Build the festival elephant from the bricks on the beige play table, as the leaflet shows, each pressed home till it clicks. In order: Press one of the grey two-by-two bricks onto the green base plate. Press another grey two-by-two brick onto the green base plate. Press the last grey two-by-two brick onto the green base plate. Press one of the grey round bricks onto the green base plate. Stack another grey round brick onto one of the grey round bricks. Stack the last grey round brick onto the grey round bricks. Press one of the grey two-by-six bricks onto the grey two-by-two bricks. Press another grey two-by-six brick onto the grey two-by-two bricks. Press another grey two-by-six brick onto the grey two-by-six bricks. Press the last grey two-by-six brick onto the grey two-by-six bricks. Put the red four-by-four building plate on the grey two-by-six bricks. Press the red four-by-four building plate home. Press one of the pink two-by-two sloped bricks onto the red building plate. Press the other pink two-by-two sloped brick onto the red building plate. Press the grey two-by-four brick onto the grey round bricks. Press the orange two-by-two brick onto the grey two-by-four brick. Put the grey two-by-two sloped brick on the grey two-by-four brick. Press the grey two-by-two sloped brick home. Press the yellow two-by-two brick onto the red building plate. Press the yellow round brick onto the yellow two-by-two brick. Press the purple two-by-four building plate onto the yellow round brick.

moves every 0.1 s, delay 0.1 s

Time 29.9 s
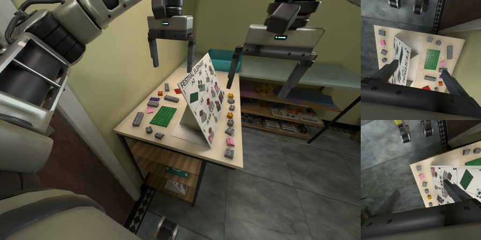C542 R544538323500600500408500540110e588512274 L491535355500600500408500540110e432511327 E524542

hold
R500498500 L500498500
R500493500e500493500 L500493500e500493500
R500486500e500486500 L500486500e500486500
R500480500e500480500 L500480500e500480500
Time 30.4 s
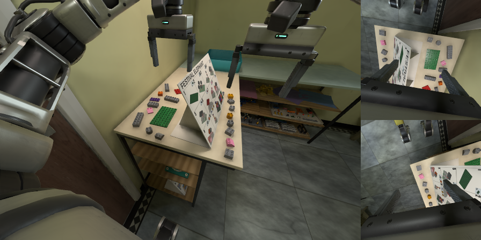C542 R544537323500600500408500540110e588512274 L491535355500600500408500540110e432511327 E524542

R500476500e499477500 L500476500e501478500
R500474500e499476500 L500474500e501476500
R500475500e499477500 L500475500e501476500
R500478500e500478500 L500478500e500478500
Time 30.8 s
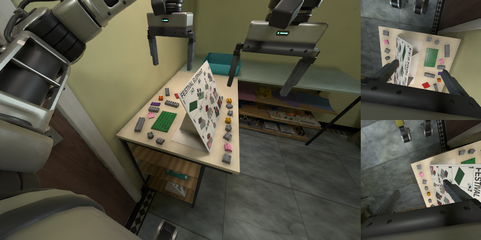C542 R544536323500600500408500540110e587511274 L491533355500600500408500540110e432511327 E524542

R500479500e500479500 L500479500e500479500
R500479500e500479500 L500479500e500479500
R500479500e500479500 L500479500e500479500
R500480500e500479500 L500480500e500479500
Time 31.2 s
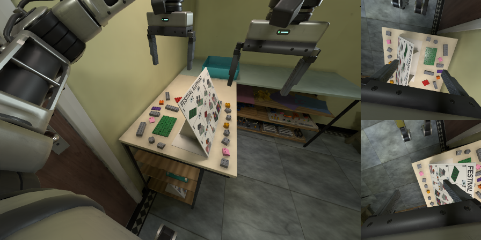C542 R544536323500600500408500540110e587511274 L491533355500600500408500540110e432511327 E524542

R500481500e500480500 L500481500e500480500
R500481500e500480500 L500480500e500481500
R500481500e500481500 L500481500e500481500
R500481500e500481500 L500482500e500481500
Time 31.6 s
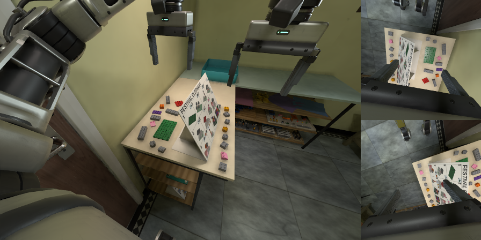C542 R544536323500600500408500540110e587511274 L491533355500600500408500540110e433510327 E524542

R500483500e501482500 L500483500e499482500
R500486500e502484500 L500486500e498483501
R500492500e502490500 L500492500e498489501
L500498500
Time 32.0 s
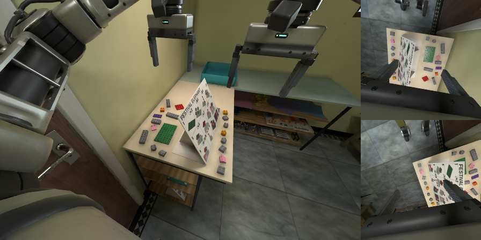C541 R544538323500600500408500540110e588513274 L491535355500600500408500540110e432512328 E524542

hold
hold
R500499500
hold
B500500497
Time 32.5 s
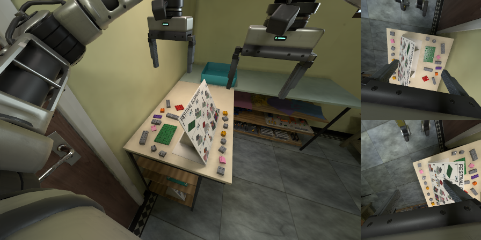C542 R544538323500600500408500540110e588513274 L491535355500600500408500540110e432512328 E524542

B500500490
B500500479
L501500500 B500500469
R501500499 B500500459
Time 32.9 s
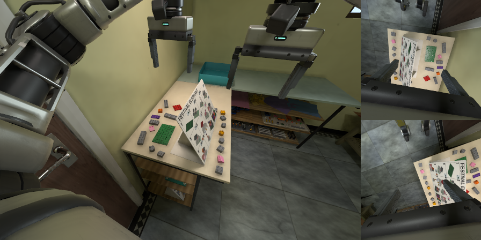C542 R544538323500600500408500540110e589512272 L491535355500600500408500540110e434512328 E524542

R501500499 L501500500 B500500450
B500500441
R501500500 B500500434
R501500500 L501499500 B500500429
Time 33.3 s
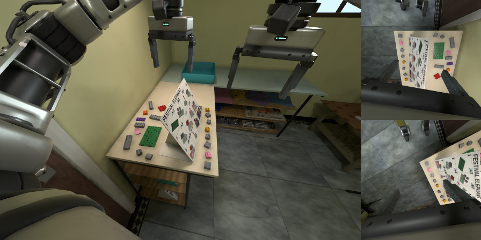C542 R544538323500600500409500540110e589513271 L491535355500600500408500540110e435512329 E524542

B500500424
L501500499 B500500421
L501500499 B500500419
B500500418
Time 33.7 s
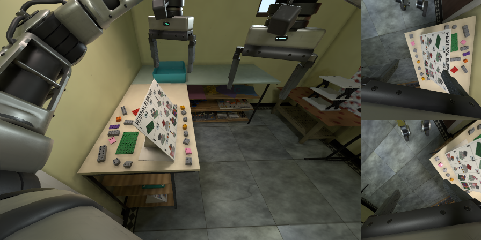C542 R544538323500600500408500540110e590513270 L491535355500600500408500540110e436512329 E524542

B500500419
B500500421
B500500425
B500500430
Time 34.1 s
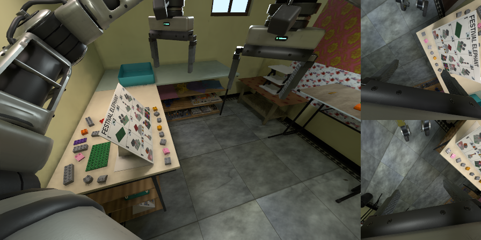C542 R544538323500600500408500540110e589513271 L491535355500600500408500540110e435512329 E524542

B500500436
L499500500 B500500444
B500500452
B500500461
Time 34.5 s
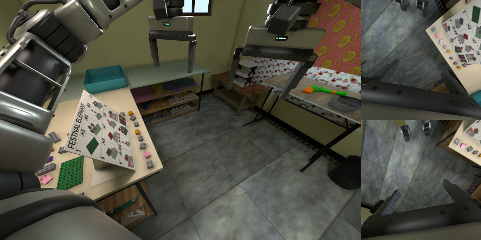C542 R544538323500600500408500540110e589513272 L491535355500600500408500540110e434512329 E524542

L499500500 B500500471
R499500500 B500500482
B500500492
R498500501 L498500500 B505500498
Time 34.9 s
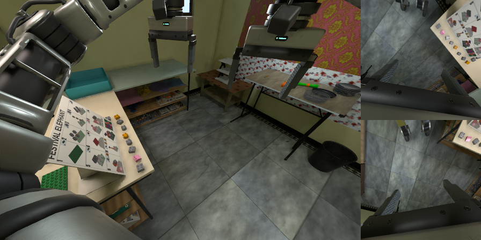C542 R544538323500600500408500540110e588513274 L491535355500600500408500540110e432512328 E524542

B514500500
B526500500
R502501502 B537500500
B546500500
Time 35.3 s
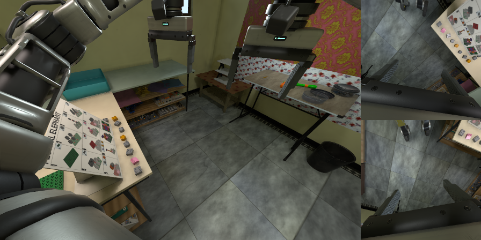C541 R544538323500600500408500540110e589513276 L491535355500600500408500540110e433512330 E524542

B554500499
B560500499
B565500499
B567500500
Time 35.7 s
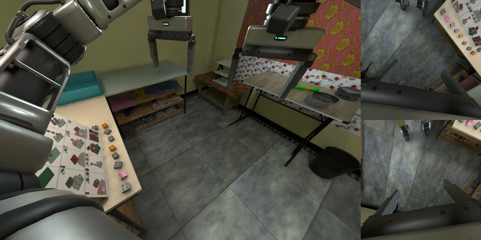C541 R544538323500600500408500540110e589513277 L491535355500600500408500540110e433512331 E524542

B568500500
B566500500
L500500500 B563500499
B559500499
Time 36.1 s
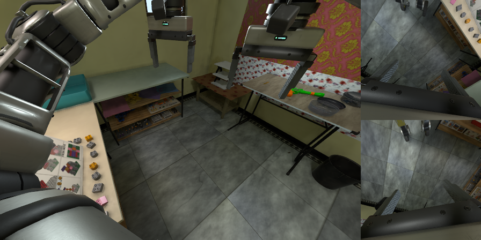C542 R544538323500600500408500540110e589512276 L491535355500600500408500540110e433512330 E524542

B552500500
B544500500
B534500500
B524500500
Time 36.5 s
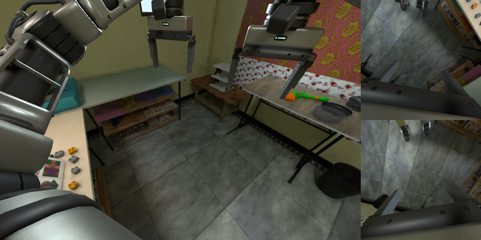C542 R544538323500600500408500540110e588512275 L491535355500600500408500540110e432512329 E524542

B513500500
B504500502
B499500510
B499500521
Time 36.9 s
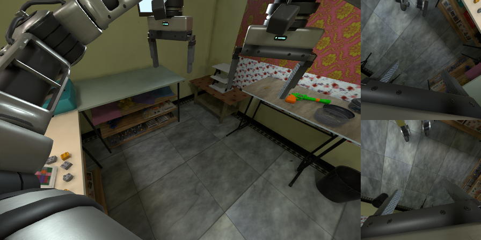C542 R544538323500600500408500540110e587512274 L491535355500600500408500540110e431512327 E524542

R499500501 B500500532
B501500543
L499500501 B501500553
L498500500 B500500561
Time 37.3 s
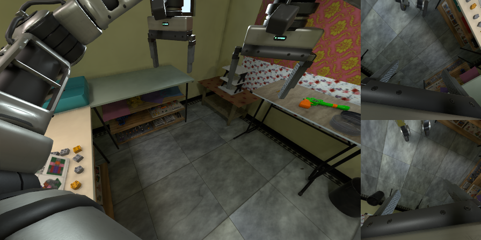C542 R544538323500600500408500540110e586512276 L491535355500600500408500540110e429512326 E524542

R499500500 B500500567
B500500573
R499500500 B500500577
L499500500 B500500580
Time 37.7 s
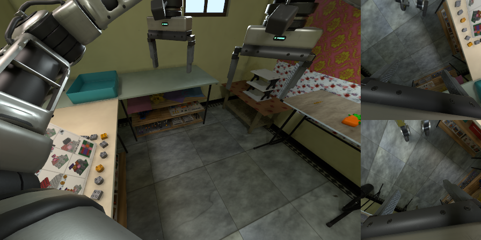C542 R544538323500600500408500540110e586512277 L490535355500600500408500540110e428512326 E524542

B500500580
B500500580
B500500577
B500500573
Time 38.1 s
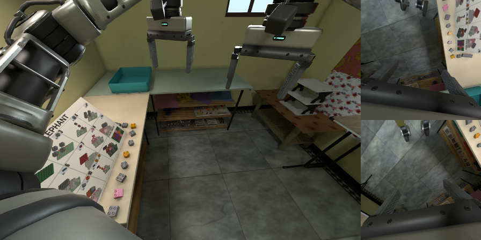C542 R543538323500600500408500540110e586512276 L490535355500600500408500540110e428512326 E524542

B500500567
B500500560
L501500499 B500500552
R501500500 B500500542
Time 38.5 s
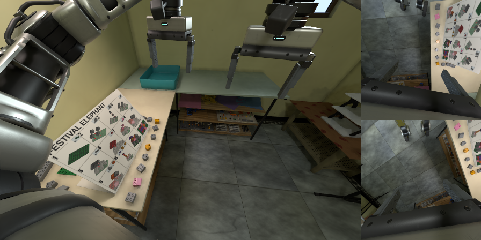C542 R544538323500600500408500540110e587512275 L490535355500600500408500540110e430512326 E524542

L501500500 B500500532
B500500521
R501500499 L502500500 B500500510
R502500499
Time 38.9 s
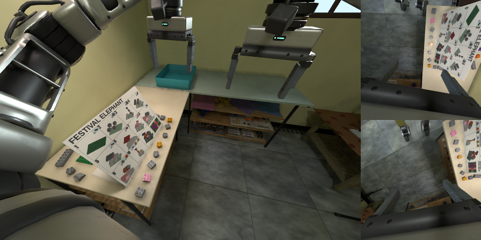C542 R544538323500600500408500540110e588512274 L490535355500600500408500540110e432512327 E524542

hold
hold
hold
hold
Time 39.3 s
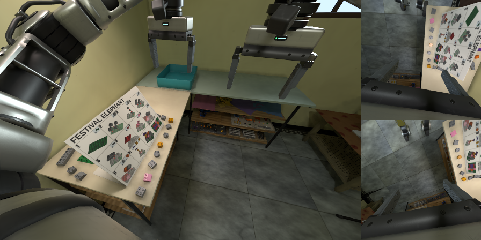C542 R544538323500600500408500540110e588513274 L491535355500600500408500540110e432512328 E524542

E501510
E504526
E505537
E505531
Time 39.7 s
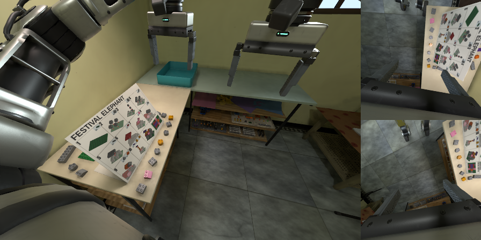C545 R545537323500600500409500541110e588512273 L492534356500600500409500541110e433511329 E524545

hold
hold
hold
hold
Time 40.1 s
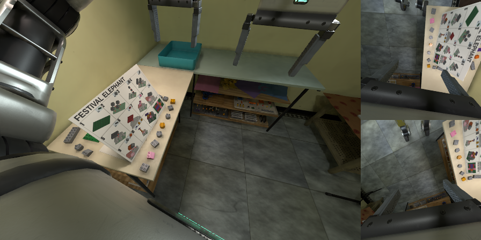C550 R546536323500600500409500542110e589510273 L493533357500600500409500542110e434509331 E525550

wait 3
B500500507
B499500521
L499500500 B498500538
R498500500 L498500500 B497500553
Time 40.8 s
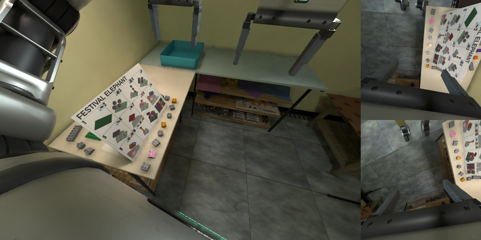C550 R546536323500600500409500542110e588510275 L493533357500600500409500542110e432509329 E525550

L498500500 B497500563
R499500501 B497500569
L499500500 B497500571
B496499568
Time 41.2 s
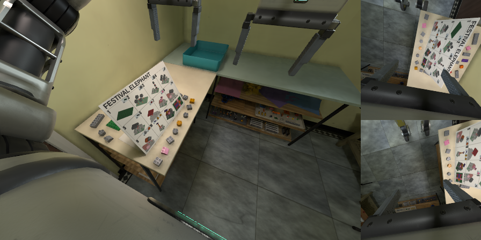C550 R546536324500600500409500542110e587510276 L493533357500600500409500542110e431509329 E525550

B497499561
B497500550
L502500500 B498500536
R501500500 B499500520
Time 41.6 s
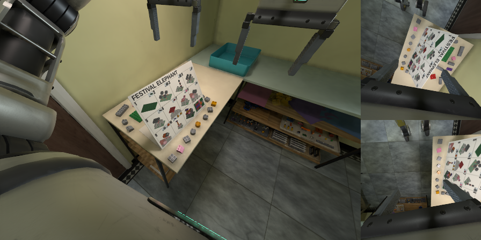C550 R546536324500600500409500542110e588510274 L493533357500600500409500542110e432509330 E525550

hold
R502500499 L503500500
hold
L500500500
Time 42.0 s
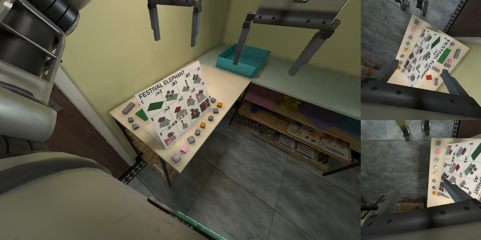C550 R546536323500600500409500542110e589510273 L493533357500600500409500542110e434509331 E525550

hold
hold
hold
L500512494500499500460e492499498
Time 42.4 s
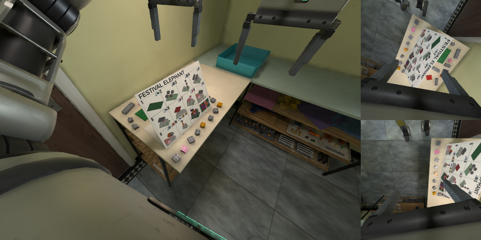C550 R546536323500600500409500542110e589510273 L493533357500600500409500542110e434509331 E525550

L500525488500497500460e485498496
L499536484500492500460e480498494
L499541482500486500480e481501495
L500544481500483500500e485508498
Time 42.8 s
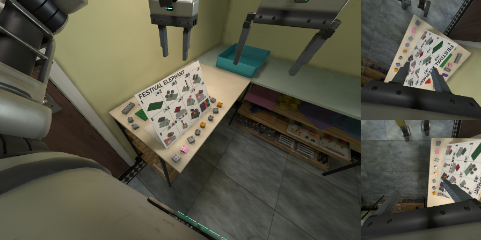C550 R546536323500600500409500542110e589510273 L493547351500600500405500531050e427509329 E525550

L502543480500481499500e489513500
L502544480500480499500e492516501
L502545479499480500500e493515501
L501545479499481500500e496518502
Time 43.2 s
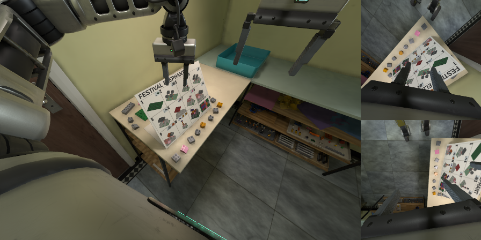C550 R546536323500600500409500542110e589510273 L494566342500600500400500503050e423515329 E525550

L500544479500481500500e496519502
L499544478500481500500
L498544478500480500500
L498543478500480499500
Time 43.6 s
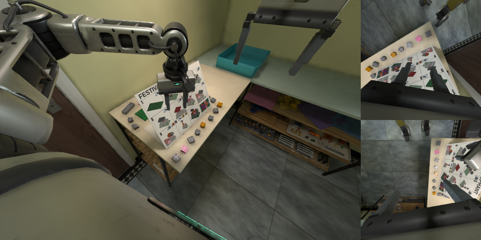C550 R546536323500600500409500542110e589510273 L494585333500600500403500475050e422523330 E525550

L499543478500481499500
L499543478500481500500
L498543479500480500500
L499543479500480500500
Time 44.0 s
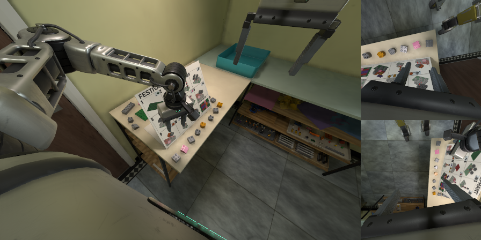C550 R546536323500600500409500542110e589510273 L493603324500600500414500449050e423532330 E525550

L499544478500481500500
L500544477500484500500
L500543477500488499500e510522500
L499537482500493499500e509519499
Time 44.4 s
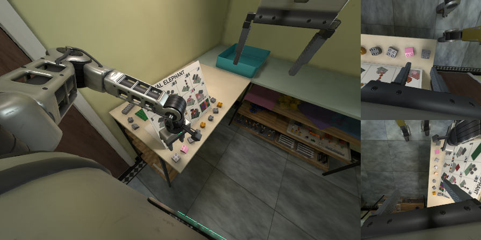C550 R546536323500600500409500542110e589510273 L493622314500600500429500430050e427542331 E525550

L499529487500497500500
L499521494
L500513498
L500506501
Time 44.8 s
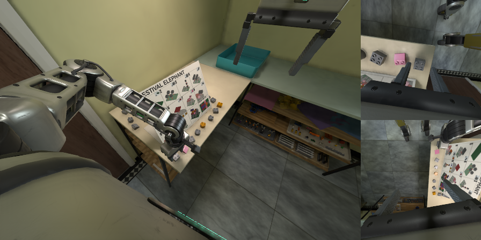C550 R546536323500600500409500542110e589510273 L493632311500600500431500428050e430548330 E525550

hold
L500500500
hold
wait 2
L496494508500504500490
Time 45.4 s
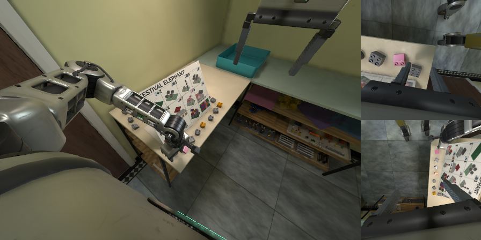C550 R546536323500600500409500542110e589510273 L493632311500600500431500428050e430548330 E525550

L492488516500507500500
L491489519500507500500
L492494516
L495501509500502500500
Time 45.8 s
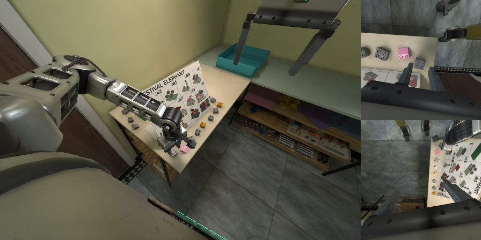C550 R546536323500600500409500542110e589510273 L489628317500600500425500434040e425543330 E525550

L498506503
L500506500
hold
hold
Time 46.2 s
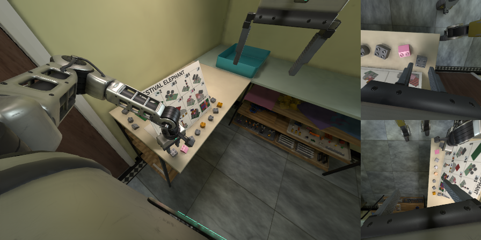C550 R546536323500600500409500542110e589510273 L489630318500600500424500435040e425544329 E525550

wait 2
L499500499500495500510
L499501499500491500500
L499501500500486500500
L500500500500483500500
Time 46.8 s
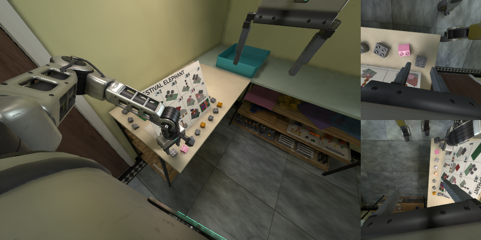C550 R546536323500600500409500542110e589510273 L489630318500600500430500428050e424545329 E525550

L501500500500482500500
L501500500500481500500
L501501500500481500500
L500501500500481500500
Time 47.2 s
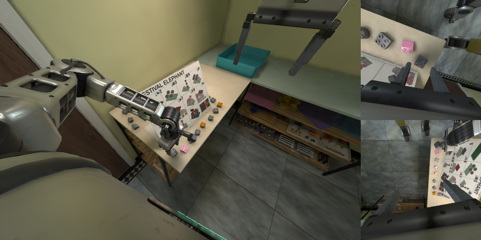C550 R546536323500600500409500542110e589510273 L489630318500600500452500412050e424547328 E525550

L500500500500481500500
L500500500500481500500e500500500
L500500499500481500500
L500500499500481500500
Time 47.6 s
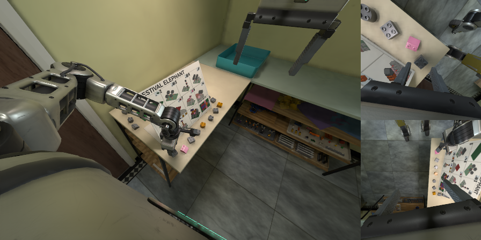C550 R546536323500600500409500542110e589510273 L489631318500600500479500402050e423547328 E525550

L499500499500481500500
L499500500500481500500
L500500500500481500500
L501500500500481500500
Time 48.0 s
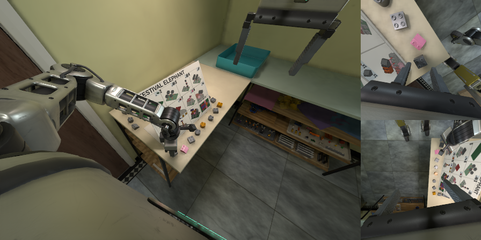C550 R546536323500600500409500542110e589510273 L489630318500600500507500400050e422549327 E525550

L500500500500481500500
L500500500501481500500
L500500499500481500500
L500500500500482500500
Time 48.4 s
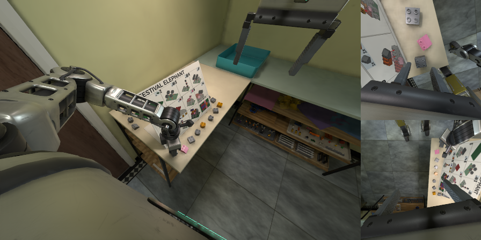C550 R546536323500600500409500542110e589510273 L489631317500600500535500406050e422551327 E525550

L500500501500482500500
L500500500500484500500
L500500500500486500500
L500500500500489500500
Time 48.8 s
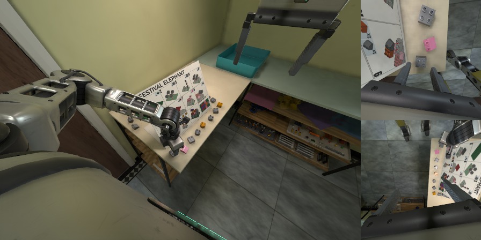C550 R546536323500600500409500542110e589510273 L489630318500600500557500418050e421552326 E525550

L499500500500493500500e500497501
L499500500500496500500
L500500500500498500500
hold
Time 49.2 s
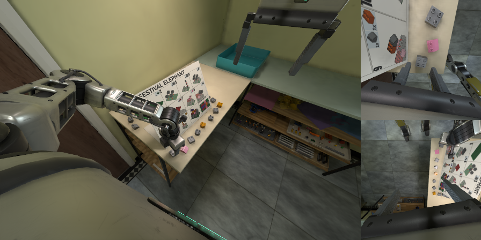C550 R546536323500600500409500542110e589510273 L488631318500600500565500424050e421552326 E525550

hold
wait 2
L501509500
L502519500
L502522500
